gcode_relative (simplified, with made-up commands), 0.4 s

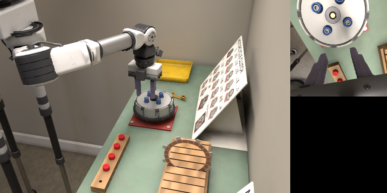R 659 40 148, 0 0 -100, 99 -15 0, 44. Base. Camera 895 -813 685, -23 82 -53, 97 25 -3

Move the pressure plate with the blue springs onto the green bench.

G91 G1 X12.4 Y61.2 Z-19.8 A0.1 B-0.1 C7.0 S44.4
